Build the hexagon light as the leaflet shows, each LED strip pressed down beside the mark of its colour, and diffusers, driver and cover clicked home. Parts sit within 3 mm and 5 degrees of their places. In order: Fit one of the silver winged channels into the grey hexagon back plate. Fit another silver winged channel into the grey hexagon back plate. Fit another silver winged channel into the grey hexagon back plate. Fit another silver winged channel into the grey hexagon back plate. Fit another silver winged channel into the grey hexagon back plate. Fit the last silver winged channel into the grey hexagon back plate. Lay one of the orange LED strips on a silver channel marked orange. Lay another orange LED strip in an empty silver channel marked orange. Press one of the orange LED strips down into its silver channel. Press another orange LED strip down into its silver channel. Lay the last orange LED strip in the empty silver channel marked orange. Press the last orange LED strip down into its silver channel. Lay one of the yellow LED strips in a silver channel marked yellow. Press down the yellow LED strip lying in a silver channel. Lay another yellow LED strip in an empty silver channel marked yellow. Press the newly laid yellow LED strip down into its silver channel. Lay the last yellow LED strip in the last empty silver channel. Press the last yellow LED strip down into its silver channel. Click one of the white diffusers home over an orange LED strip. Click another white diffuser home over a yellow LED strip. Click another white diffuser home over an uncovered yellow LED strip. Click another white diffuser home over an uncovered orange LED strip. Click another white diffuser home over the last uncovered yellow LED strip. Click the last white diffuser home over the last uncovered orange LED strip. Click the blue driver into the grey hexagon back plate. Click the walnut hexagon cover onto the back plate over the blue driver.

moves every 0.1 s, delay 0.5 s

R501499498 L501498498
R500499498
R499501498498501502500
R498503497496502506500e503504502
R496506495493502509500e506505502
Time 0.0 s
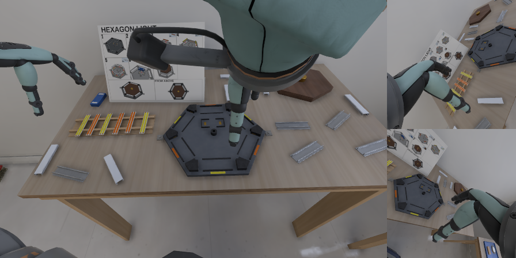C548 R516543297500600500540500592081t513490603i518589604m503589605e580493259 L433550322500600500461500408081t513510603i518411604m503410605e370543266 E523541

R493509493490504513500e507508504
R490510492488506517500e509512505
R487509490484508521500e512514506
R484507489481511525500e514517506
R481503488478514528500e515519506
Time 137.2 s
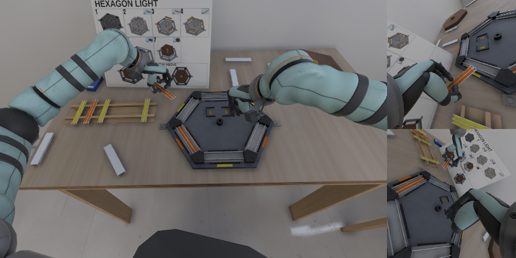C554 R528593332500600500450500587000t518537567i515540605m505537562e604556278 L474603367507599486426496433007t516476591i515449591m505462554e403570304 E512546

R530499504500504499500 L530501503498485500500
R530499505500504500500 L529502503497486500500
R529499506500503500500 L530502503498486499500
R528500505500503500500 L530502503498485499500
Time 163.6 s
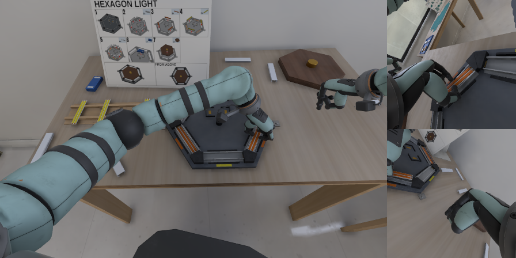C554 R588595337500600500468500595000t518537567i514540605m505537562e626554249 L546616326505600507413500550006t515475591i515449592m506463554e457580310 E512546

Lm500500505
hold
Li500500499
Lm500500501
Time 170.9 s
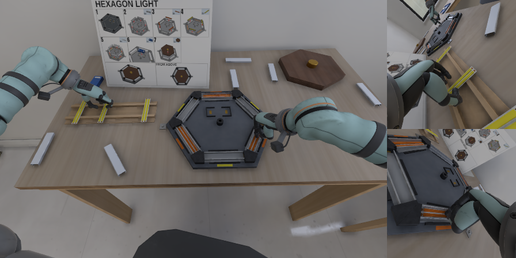C554 R547614327499600500459500591000t518537567i515539604m505537562e616570261 L417616360500600500400500501016t514481591i514441591m505463562e387568291 E512546

L501503499
Ri499503501 L501501499
L501500499
hold
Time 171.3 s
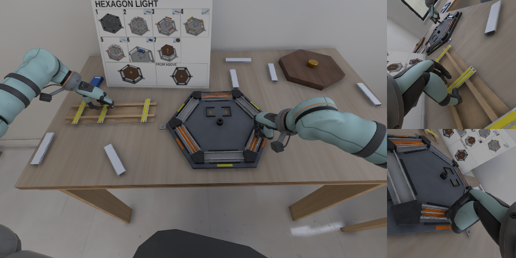C554 R547614327499600500459500591000t518537567i515539604m505537562e616570261 L417617360500600500400500500016t514481591i514441591m505463562e387569291 E512546

hold
hold
hold
Ri499504501 L502498499t501497500i500502500
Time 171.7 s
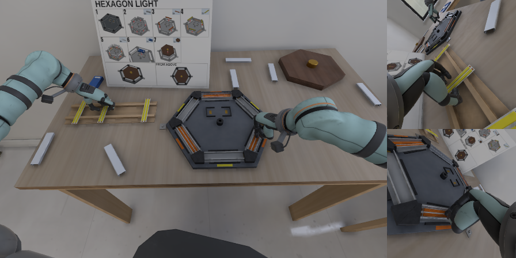C554 R547614327499600500459500591000t518537567i515539604m505537562e616570261 L417619360500600500400500500016t514481591i514441591m505463562e388570291 E512546

Lt501495500i501505500
hold
Li500505500
Lt500498500i500504501
Ri499505502 Li500504501
Lt500498500i500505500
Lt500497500
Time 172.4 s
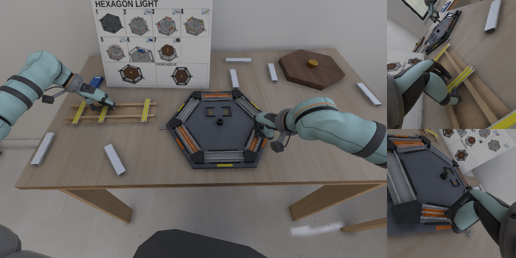C554 R547614327499600500459500591000t518537567i515539604m505537562e616570261 L418619360500600500400500500013t514479591i514443591m505463562e388570291 E512546

Lt500499499i500502499
Ri499505501 Lt501497498i501504497m500500498
Lm500500497
Ri499506502 Lt501495498i501505498
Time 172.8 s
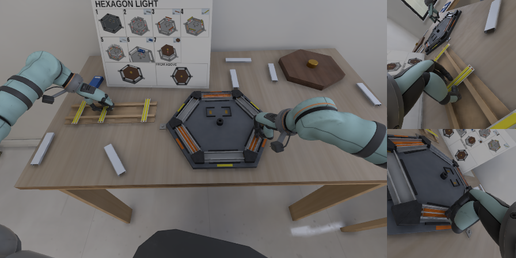C554 R547614327499600500459500591000t518537567i515539604m505537562e616570261 L418619360500600500400500500007t514475591i515448592m506463562e388570291 E512546

Ri498508503 Lm500500497
Ri499504502
Lm500500497
hold
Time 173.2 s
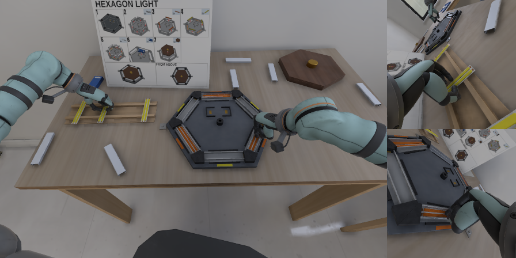C554 R547614327499600500459500591000t518537567i514540604m505537562e616570261 L418619360500600500400500500007t514476591i515449592m506463562e388570291 E512546

Ri499503501
Ri499502501 Lm500500498
L501499499
Ri499503501
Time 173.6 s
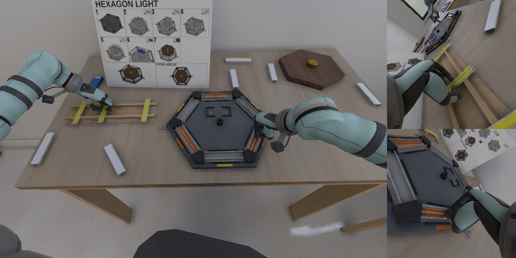C554 R547614327499600500459500591000t518537567i514541605m505537562e616570261 L418619360500600500400500500007t515476591i515449592m506463558e388570291 E512546

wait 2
R501501499i499504501 L501495500
R501499499 L503491500
R502496499 L508485499500499500500
R502491499i499504501 L514480498501498500500
R504487499i500501500 L523479498501497500500
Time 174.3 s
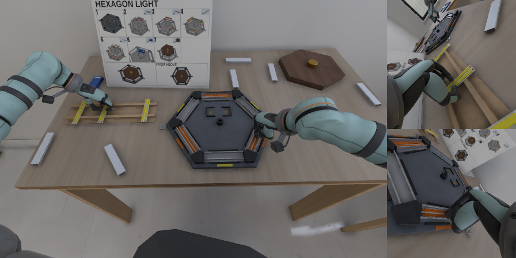C554 R547614327499600500459500591000t518537567i514540604m505537562e616570261 L418619360500600500400500500007t515476591i515449592m506463554e388570291 E512546

R506485500i500499500 L532482498501496500500
R507485501 L538486498501496500500
R509486502500501500500i500501500 L540489499502496500500
R511487502 L541491499502495500500
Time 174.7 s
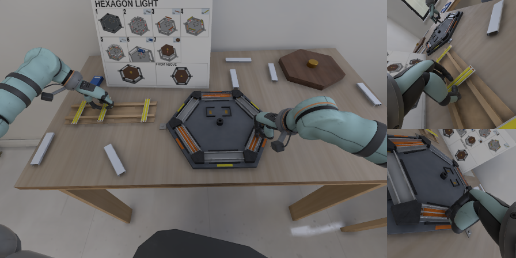C554 R547613327500600500459500591000t518537567i514541605m505537562e616569261 L419616360500600500400500500007t515476591i515449592m506463554e387569290 E512546

R511488502 L541492498501495500500
R512490502500501500500 L542493498501495499500
R513491502 L542493498502495499500
R514492502 L542494499502495500500
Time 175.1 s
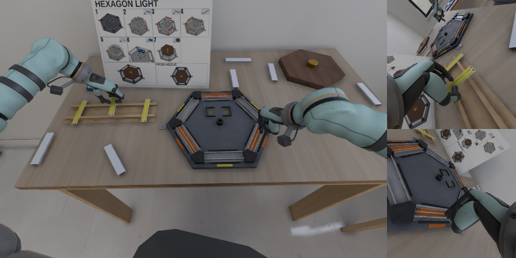C554 R549608327500600500459500591000t518537567i515539604m505537562e618566261 L432608360499600502400499494007t515476591i515449592m506463554e387567291 E512546

R515493502500501500500 L542496499502495500500
R516493503 L542497499502495500500
R515493503 L542497498502495500500e523509514
R514494502501501499500 L541497498502495500500
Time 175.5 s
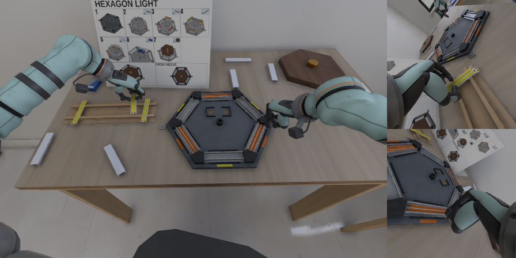C554 R554603329500600500460500592000t518537567i515540604m505537562e620562259 L451606360499600504401499486007t515476591i515449592m506463554e391568295 E512546

R515494502 L540497498502495500500
R514495503500501500500 L541497498502495500500i500502499m500499500
R499499499500500500500 L498498499500500500500t500501501i500500501m500500508
Lt499498501i500503501
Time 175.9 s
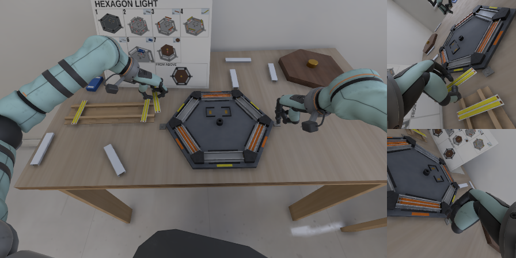C554 R561600330500600500461500592000t518537567i515540604m505537562e622559257 L469604360498600506402499479006t515475591i515450592m506463554e398569301 E512546

Lt499497501
Lt499495501i500504501
L500499499t500496500i500502500
Lt500499500i499497500
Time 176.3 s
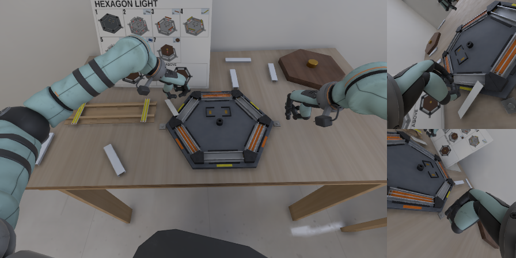C554 R567598332500600500462500593000t518537567i515540604m505537562e624557254 L488604359496600508404499471000t515471589i516454590m506463554e409572307 E512546

L499499499t500501500
L498500499500499499500t501500500i500498500
L496502500499496498500t500504500i499495500
L495504501499494497500t500501500i500498500
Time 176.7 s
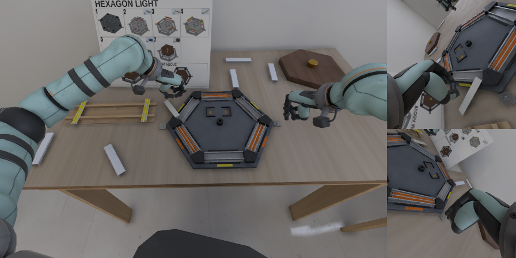C554 R565598331500600500462500592000t518537567i515540604m505537562e624557255 L483604360497600508404499473000t514468590i516457592m506463562e406571305 E512546

L494508502499493497500t500506500i499493500
L492512502498492497500t500503500i500497500
L492513501498492496500t500506500i499494500
L493514501498493496500t500505501i500498500
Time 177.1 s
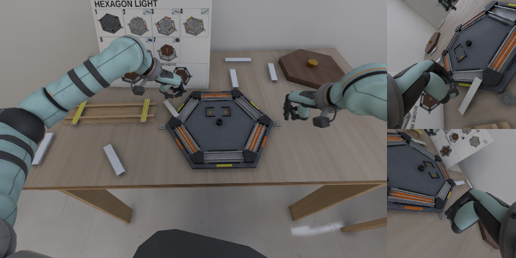C554 R565599331500600500462500592000t518537567i515540604m505537562e623557255 L482604360497600508404499472000t514468590i516454592m506463562e405571305 E512546

L495513501499495498500t500506500i499495500
L497511500500497499500t499506501i499495500
L499508500500498499500t499504500i499495500
L500505500
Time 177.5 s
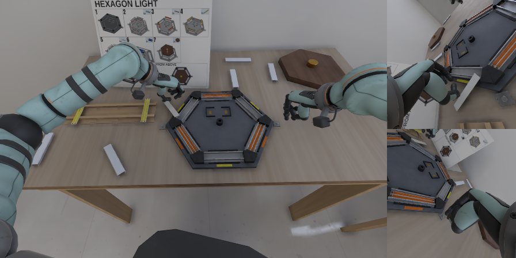C554 R565599331500600500462500592000t518537567i515540604m505537562e623557255 L480608361501600505408503462003t515472590i515449592m506463562e403574302 E512546

L500503499
L500501499
hold
hold
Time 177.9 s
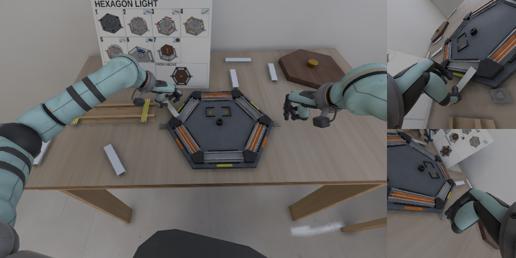C554 R565599331500600500462500592000t518537567i515540604m505537562e623557255 L477615361505600503411505455012t514478591i514444592m506463562e402578300 E512546

hold
hold
hold
L499498498
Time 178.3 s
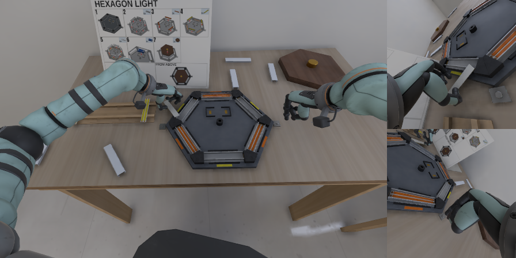C554 R565599331500600500462500592000t518537567i515540604m505537562e623557255 L478617362505600503411506454015t514480591i514441592m506463562e402579299 E512546

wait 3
L500500499
L500501499
L500502500
L500504500501499500500
L500504499
L500503499
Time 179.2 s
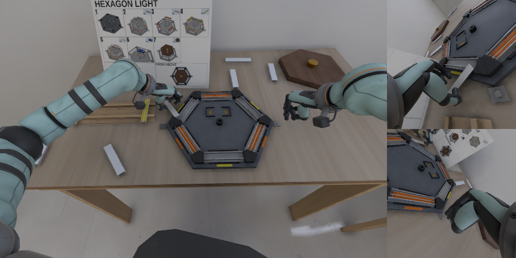C554 R565599331500600500462500592000t518537567i515540604m505537562e623557255 L477617361505600503411506454015t514480591i514441592m506463562e402579299 E512546

L500502499
L500501499
L500501499
hold
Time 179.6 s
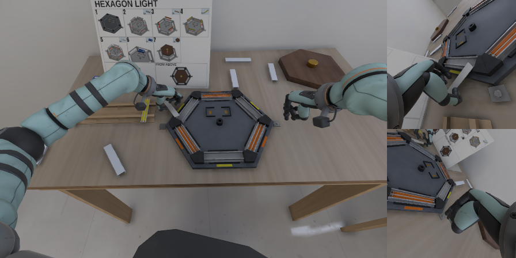C554 R565599331500600500462500592000t518537567i515540604m505537562e623557255 L477619362505600503412506453015t514480591i514441592m506463562e402580299 E512546

hold
L500498498
Lt501497500i501503500
L500498498t501495500i501505500
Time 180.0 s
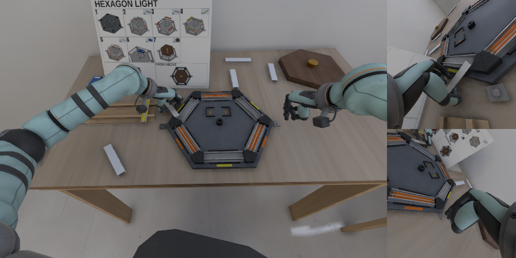C554 R565599331500600500462500592000t518537567i515540604m505537562e623557255 L477620362505600504412506453015t514480591i514441592m506463562e402581298 E512546

Li501505500
Li500505500
Li500505500
Li500501500
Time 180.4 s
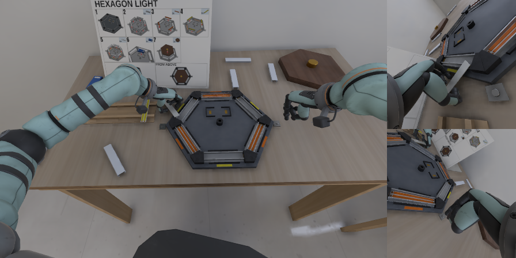C554 R565599331500600500462500592000t518537567i515540604m505537562e623557255 L477621362505600504412506453015t514480591i514441592m506463562e402581298 E512546

Lt500501499i500501499m500500499
Lm500500498
Lt500499499i500503499
Lm500500498
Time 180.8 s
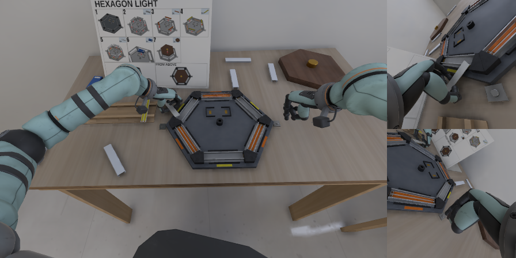C554 R565599331500600500462500592000t518537567i515540604m505537562e623557255 L477620361505600504412506453008t514476591i515446592m506463562e402581298 E512546

hold
hold
L499495499
L498491499500501500500
